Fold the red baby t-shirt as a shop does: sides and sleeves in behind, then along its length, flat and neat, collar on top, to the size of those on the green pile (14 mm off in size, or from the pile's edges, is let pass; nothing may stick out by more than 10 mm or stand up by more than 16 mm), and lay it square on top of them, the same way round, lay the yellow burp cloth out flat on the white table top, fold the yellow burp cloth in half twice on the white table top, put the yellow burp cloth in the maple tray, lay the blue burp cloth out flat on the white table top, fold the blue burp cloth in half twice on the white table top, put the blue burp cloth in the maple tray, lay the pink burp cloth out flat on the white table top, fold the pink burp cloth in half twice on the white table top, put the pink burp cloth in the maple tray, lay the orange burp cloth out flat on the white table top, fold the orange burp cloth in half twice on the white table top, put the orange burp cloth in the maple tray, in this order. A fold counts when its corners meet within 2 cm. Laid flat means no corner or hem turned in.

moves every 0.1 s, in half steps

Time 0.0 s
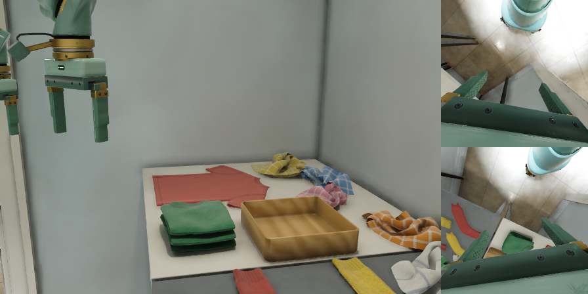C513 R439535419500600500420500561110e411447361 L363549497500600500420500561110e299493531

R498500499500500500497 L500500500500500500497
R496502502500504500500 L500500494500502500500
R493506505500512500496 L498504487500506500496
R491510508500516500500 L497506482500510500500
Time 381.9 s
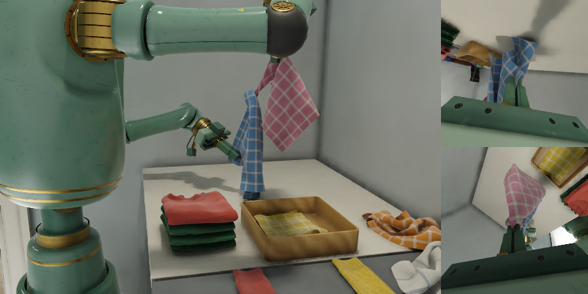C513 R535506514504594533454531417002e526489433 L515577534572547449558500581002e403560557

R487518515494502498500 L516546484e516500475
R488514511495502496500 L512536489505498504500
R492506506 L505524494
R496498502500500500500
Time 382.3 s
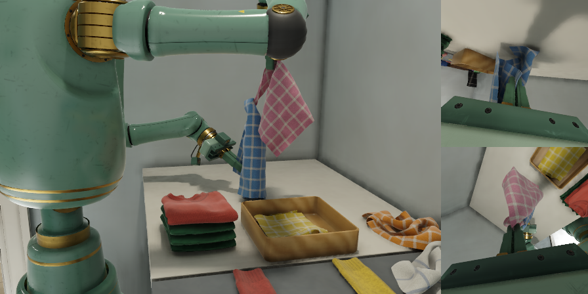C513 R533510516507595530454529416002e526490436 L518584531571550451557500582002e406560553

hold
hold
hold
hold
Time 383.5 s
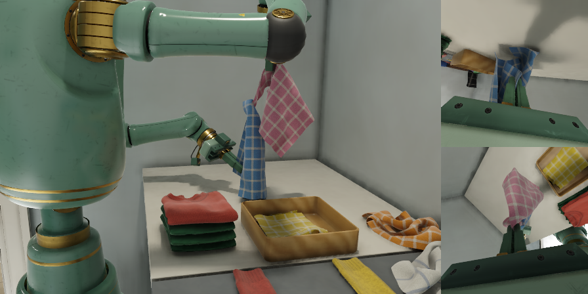C513 R532510517504596529473529408002e527492437 L518584531571550451557500582002e406560553

R498498499498478493500
R498498499499476492500
R498496499499474492500
R498496499499474492500
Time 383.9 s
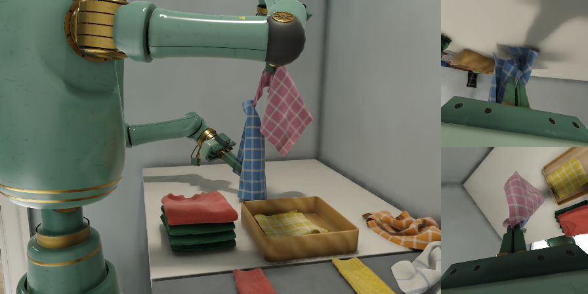C513 R532511517504596529492529405002e526493438 L518584531571550451557500582002e406560553

R498496499499474492500
R498498499499474492500
R500498500498472493500e499512510
R500496500498470490500
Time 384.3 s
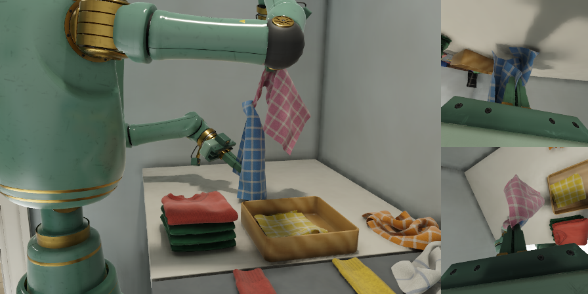C513 R532511517504596529514528405002e526495439 L518584531571550451557500582002e406560553

R498496499498470490500
R498496499499470492500
R498498499498468490500
R498498499498468490500
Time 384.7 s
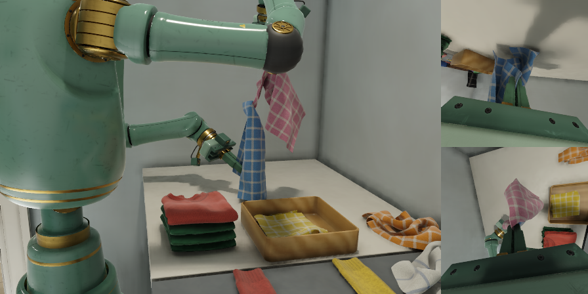C513 R532510517504596529535526410002e526497440 L518584531571550451557500582002e406560553

R501496498498468490500
R498496499498468490500
R498498499499468489500
R498498499499468489500e500500500
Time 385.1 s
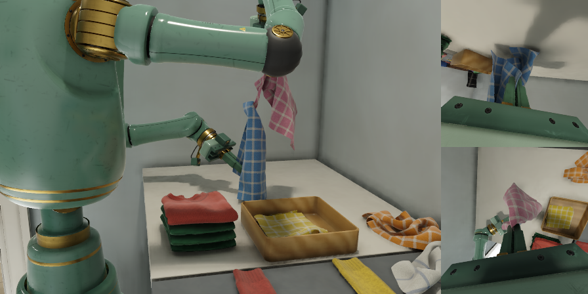C513 R532511517505596529560520423002e526499441 L518584531571550451557500582002e406560553

R500498500498466490500
R500496500498466490500e500496500
R500496500498466490500e501492496
R498496499499466489500
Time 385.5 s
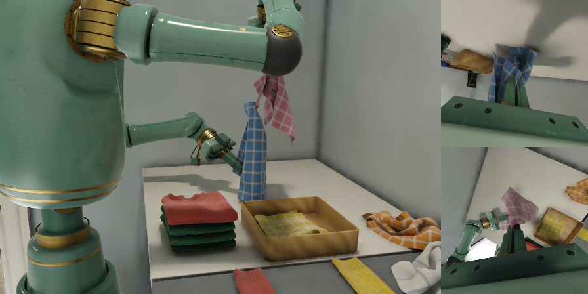C513 R532511517504596528580514441002e526498441 L518584531571550451557500582002e406560553

R498496499499468489500
R500496500498468490500e500498500
R500498500498466490500
R500498497498466490500
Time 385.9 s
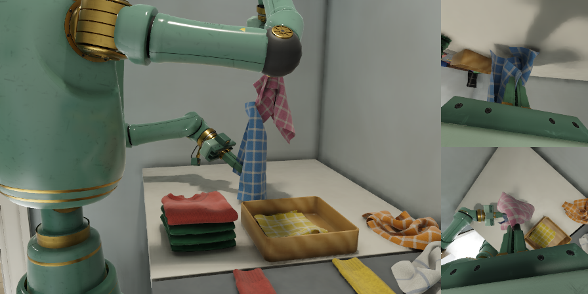C513 R532511517505596529593506463002e526499442 L518584531571550451557500582002e406560553

R498498496498468490500
R498496499498468490500e501494496
R498496499499468489500
R500494497499468489500e501494496
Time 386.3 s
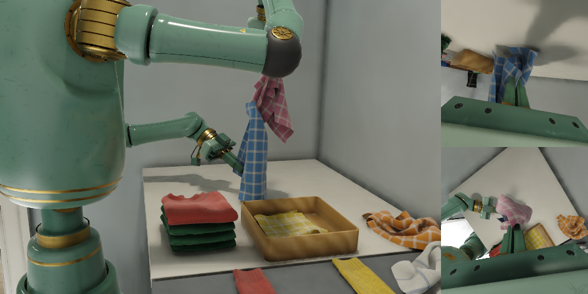C513 R532511517505596529599499488002e526500442 L518584531571550451557500582002e406560553

R500496497498468490500
R501496498498470490500e501490496
R500498500498470490500
R498496499498470490500
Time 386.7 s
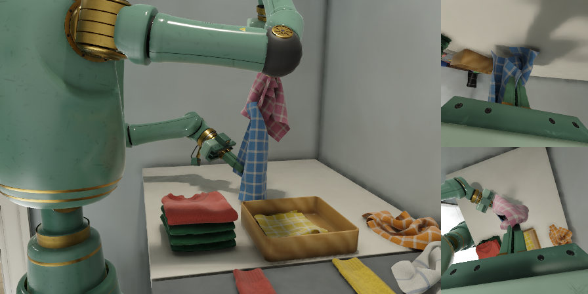C513 R532511517505596529599491512002e526499441 L518584531571550451557500582002e406560553

R498496499498472490500
R500496500498472490500
R500496500499472492500
R500496497499474492500
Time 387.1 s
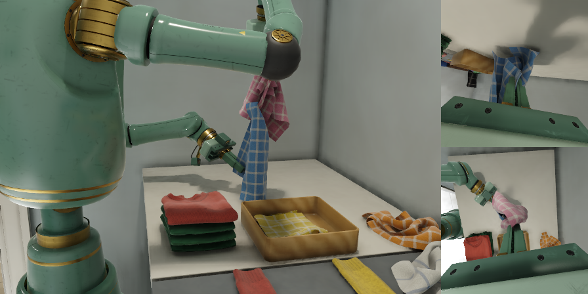C513 R532511517505596529593485533002e526501442 L518584531571550451557500582002e406560553

R500496497498476490500
R498496499496476492500
R500496500498476493500
R500494500499478492500
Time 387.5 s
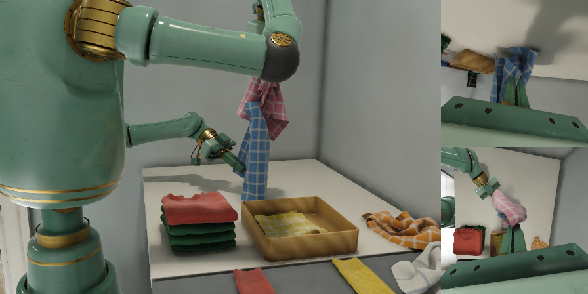C513 R532511517505596529584481550002e525502443 L518584531571550451557500582002e406560553

R500494497499480492500
R500496497498480493500
R498496499500482494500
R498496499500484494500
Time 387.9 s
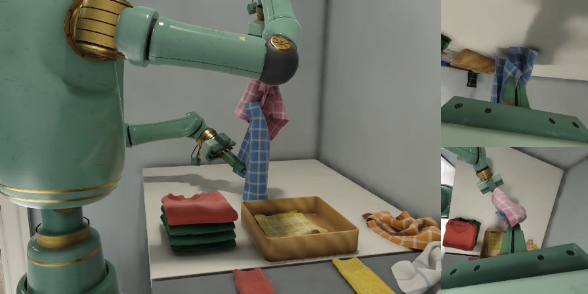C513 R532511517505596529575477562002e525503444 L518584531571550451557500582002e406560553

R500496497500486494500
R500494497498492496500
hold
hold
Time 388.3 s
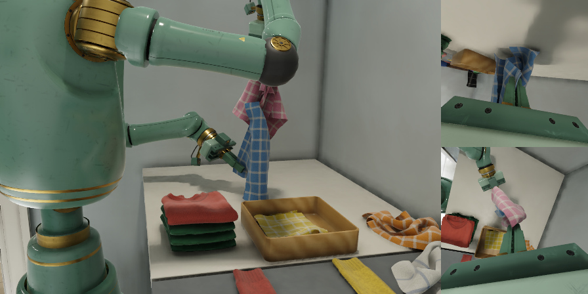C513 R532511517505596529570476567002e525503444 L518584531571550451557500582002e406560553

hold
hold
hold
hold
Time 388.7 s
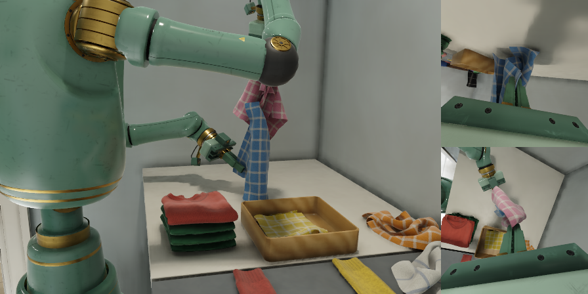C513 R532511517505596529570476567002e525503444 L518584531571550451557500582002e406560553

hold
hold
hold
hold
R509574502
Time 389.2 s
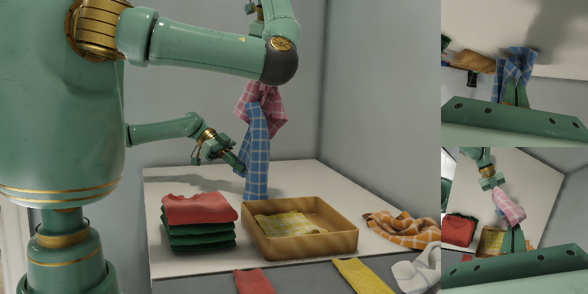C513 R532511517505596529570476567002e525503444 L518584531571550451557500582002e406560553

R518652507
R508620506e453620515
R480474502e506484505
R470408501e534416497
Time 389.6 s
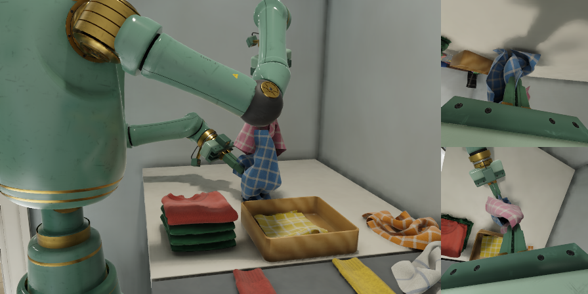C513 R534531518505596529570476567002e520519446 L518585531571551451557500582002e406560553

R498504509e495504512
R530614523502498501500e440620543
R519558503e468568520
R474410465e542418460
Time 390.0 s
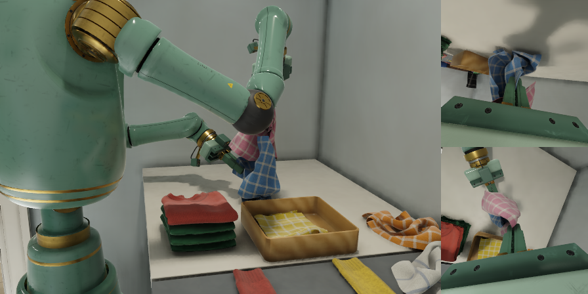C513 R535534520505595529570476568002e516527450 L518585531571551451557500582002e406560553

R472412458498502499500e546408445
R511548481
R538614508e443614530
R507504516e495512525
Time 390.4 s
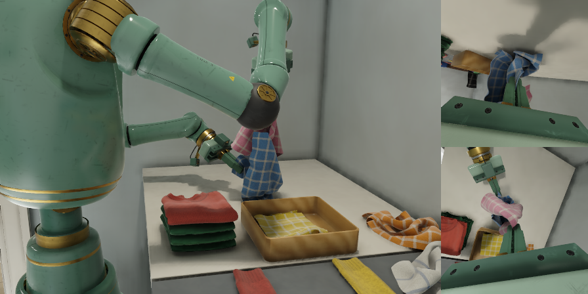C513 R536534516505595529570476567002e516528446 L517585531571551451557500582002e406560553

R467384514e550390503
R469382503
R490434497
R504464498
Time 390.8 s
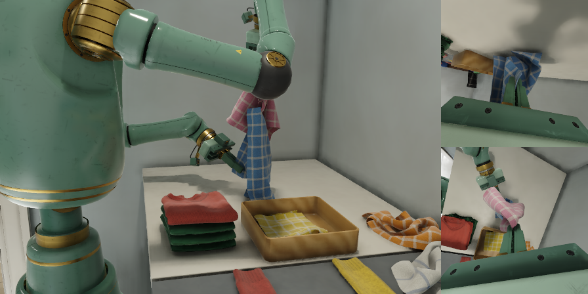C513 R531515517506596529570475567002e524509446 L517584531571550451557499582002e406559553

R503468500e511462493
R498474499e508468494
R501480496
R504486495
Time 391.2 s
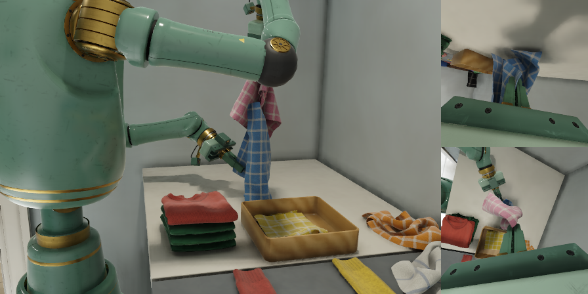C513 R531510517505596529570476567002e525504445 L518584531571550451557499582002e406560553

hold
hold
hold
hold
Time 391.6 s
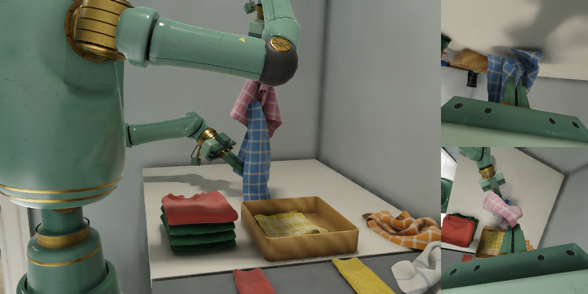C513 R532510517505596529570476567002e525503445 L518584531571550451557500582002e407560553

R501494498
hold
hold
hold
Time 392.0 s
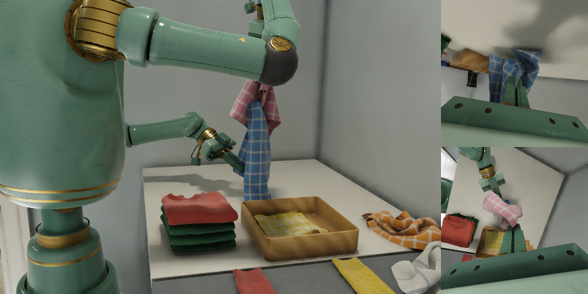C513 R532510517505596529570476567002e525503445 L518584531571550451557499582002e407560553

hold
hold
hold
hold
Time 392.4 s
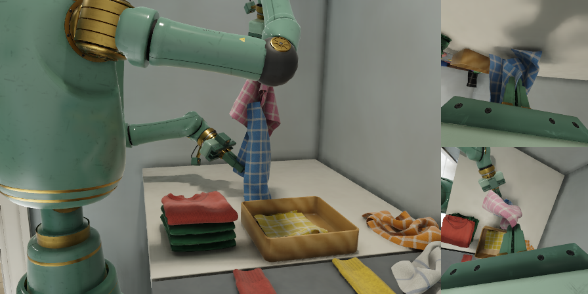C513 R532510517505596529570476567002e525503445 L518584531571550451557499582002e407560553

hold
hold
hold
hold
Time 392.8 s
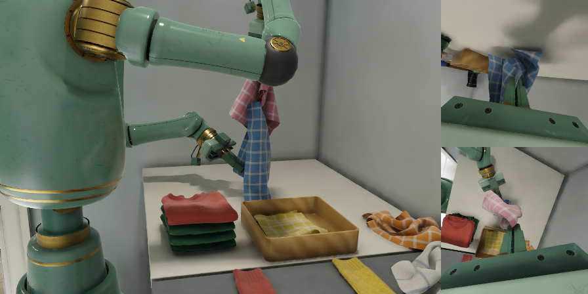C513 R532510517505596529570476567002e525503445 L518584531571550451557499582002e407560553

hold
hold
hold
hold
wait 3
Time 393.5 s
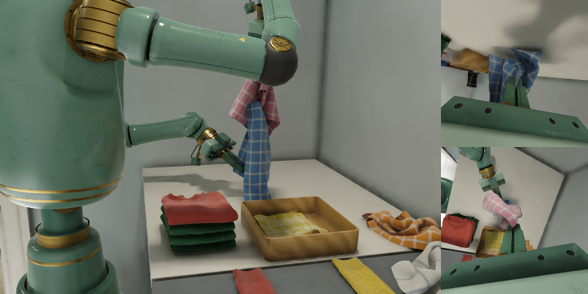C513 R532510517505596529570476567002e525503445 L518584531571550451557499582002e407560553

R500494497502508501500
R498496499502516504500
R500496500500522506500
R501494498500524506500
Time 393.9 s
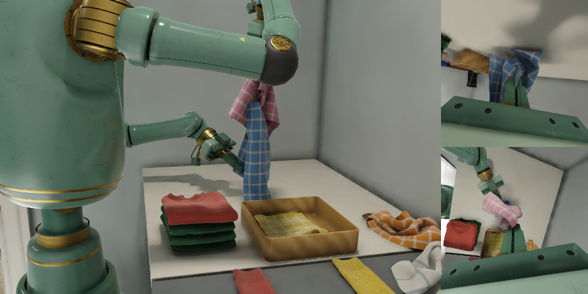C513 R532510517505596529577478559002e525503444 L518584531571550451557499582002e407560553

R501494498500526506500
R503494497502528507500
R503494497501530508500
R501494498501530508500
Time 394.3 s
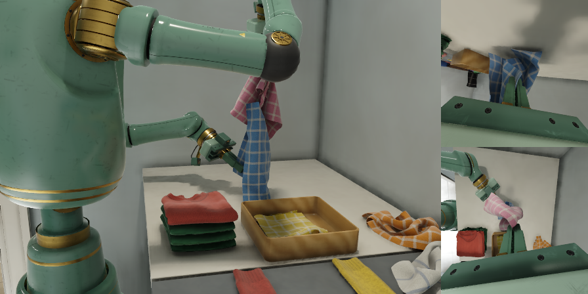C513 R532510517504596529589483542002e526501443 L518584531571550451557499582002e406560553

R501494498501532508500
R501494498501534508500
R501494498502534510500
R501494498502536510500
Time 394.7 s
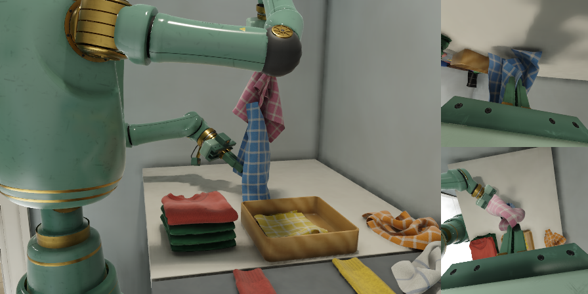C513 R532510517504596528597489522002e526498442 L518584531571550451557499582002e406560553

R501494498502536510500
R500494497502538510500
R500494497502538510500
R501494498501540511500
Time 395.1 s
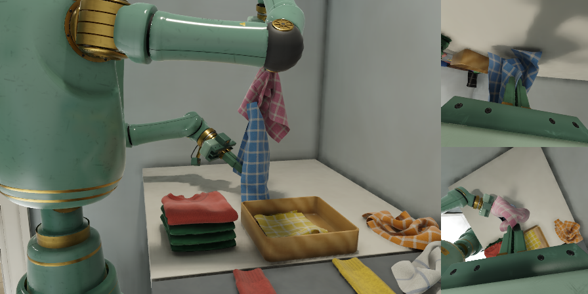C513 R532510517504596529600498491002e526496440 L518584531571550451557500582002e406560553

R501496498501540511500
R501496498502542513500
R501494498502542513500e501490496
R500496497501542511500
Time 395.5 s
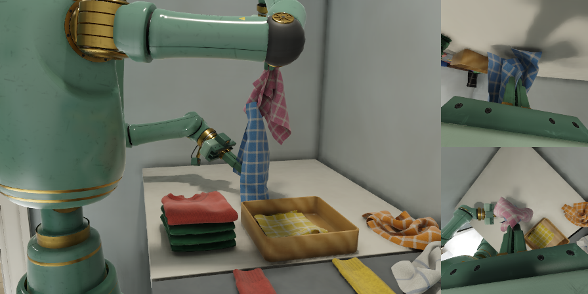C513 R532510517504596529593507465002e527493438 L518584531571550451557500582002e406560553

R498496499502544513500
R498494499502544513500
R500494497502544513500
R500496497501546514500
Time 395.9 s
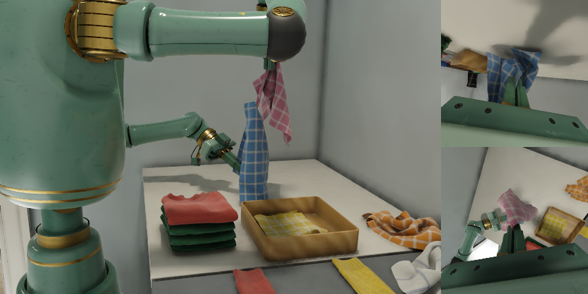C513 R532510517505596529572517433002e527491437 L518584531571550451557500582002e406560553

R498496499501546514500
R500496500502546513500
R500494497502546513500
R500494497503546515500
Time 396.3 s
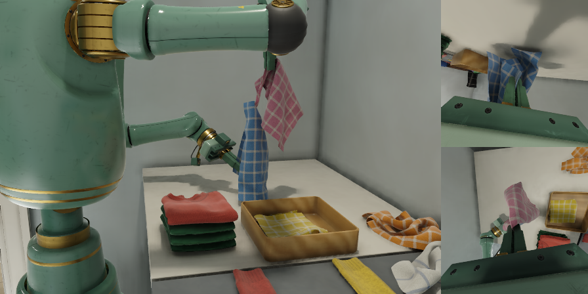C513 R532510517505596529546524415002e527488435 L518584531571550451557500582002e406560553

R498496499503546515500
R498496499503548515500
R498494499503548515500
R498496499501548514500
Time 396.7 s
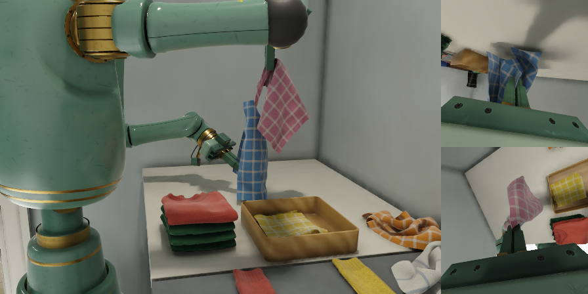C513 R532510517504596529505529404002e526485434 L518584531571550451557500582002e406560553

R500496500501548514500
R500496500503548515500
R498496499503548515500
R498496499503548515500
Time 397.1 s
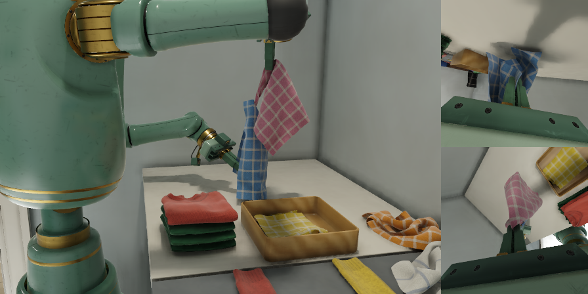C513 R532510517504596529471529409002e526482433 L518584531571550451557500582002e406560553

R498496499503550515500
R501496498504550514500
R500494500504550514500
R498494499503550515500
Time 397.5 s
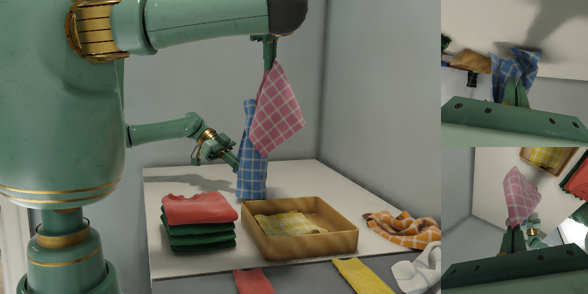C513 R532510517505595530432525431002e526479432 L518584531571550451557500582002e406560553

R498496499503550515500
R500496500503548515500
R500494500503548515500
R498494499504550514500
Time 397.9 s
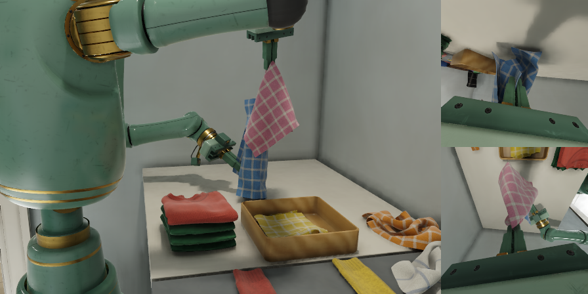C513 R532510517504596529409516462002e525477431 L518584531571550451557500582002e406560553

R500494497504550514500
R500494497503548515500
R501494498503548515500
R500494500504548514500
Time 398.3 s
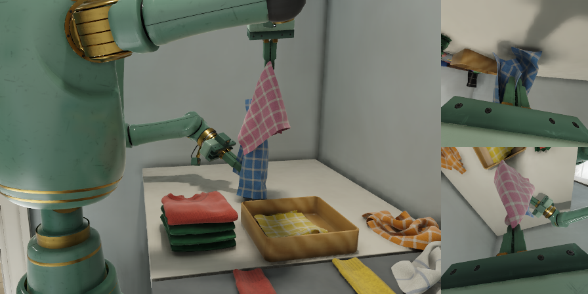C513 R532510517504596529400505498002e525474431 L518584531571550451557500582002e406560553

R500494500502548513500
R500494497502546513500
R498494499504546514500
R500496500504546514500
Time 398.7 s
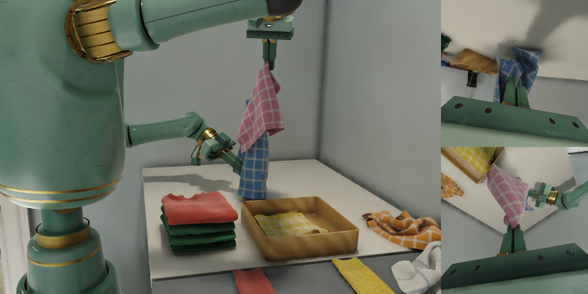C513 R532510517504596529406494534002e524472430 L518584531571550451557500582002e406560553

R501494498502546513500
R501494498504544511500
R501496498502544513500
R501496498502544513500
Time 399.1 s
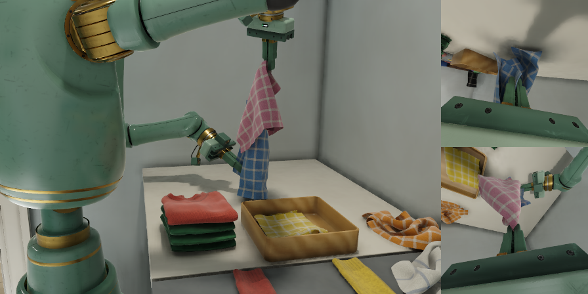C513 R532510517505595530422485560002e524470430 L518584531571550451557500582002e406560553

R500494500504544511500
R500494497501542511500
R500494497501540511500
R501494498502540510500
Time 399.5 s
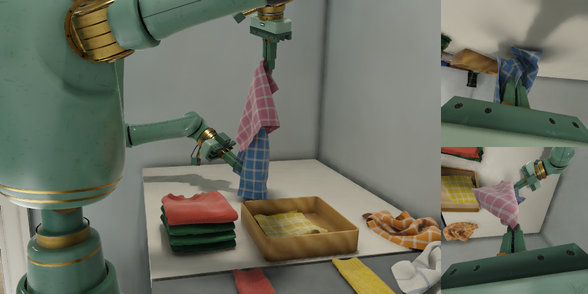C513 R532510517504596529451477584002e523468429 L518584531571550451557499582002e407560553

R501494498502540510500
R501496498502540510500
R501496498504538511500
R500494497502536510500
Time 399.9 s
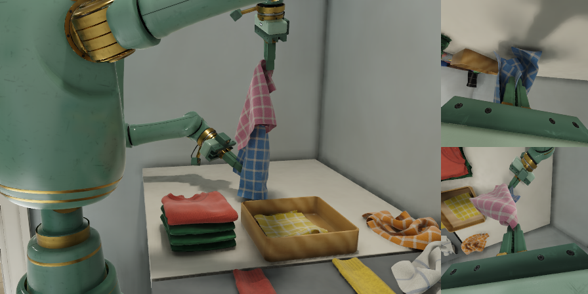C513 R532510517505596529477473593002e522466429 L518584531571550451557499582002e407560553

R500494497502536510500
R500496500502536510500
R501496498501534508500
R501494498501532508500
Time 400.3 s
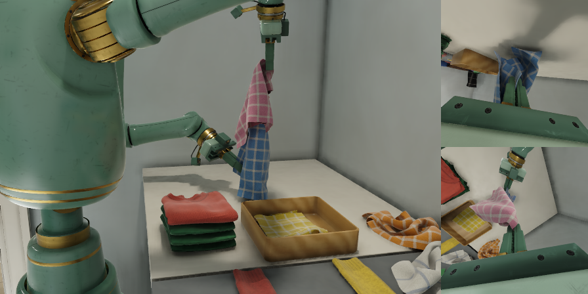C513 R532510517505596529509471595002e522464429 L518584531571550451557499582002e407560553

R501496498501530508500
R500496497502530507500
R498494499502528507500
R498494499502526507500
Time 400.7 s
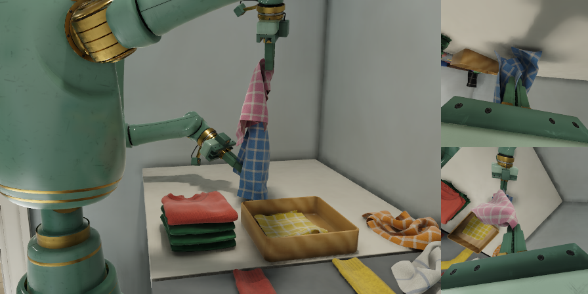C513 R532510517505596529532471590002e521462429 L518584531571550451557500582002e407560553

R500496500502526507500
R500496500502526507500
R500494500500524506500
R498494499500520506500
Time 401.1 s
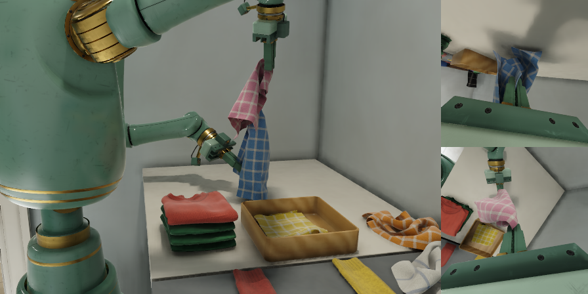C513 R532510517505596529551473582002e521461429 L518584531571550451557500582002e406560553

R500496497500512503500
hold
hold
hold
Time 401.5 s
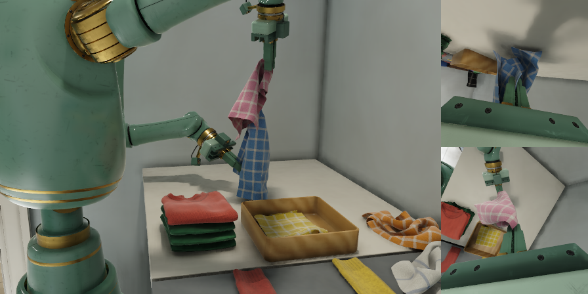C513 R532510517505596529556474579002e520460429 L518584531571550451557500582002e406560553

hold
hold
hold
hold
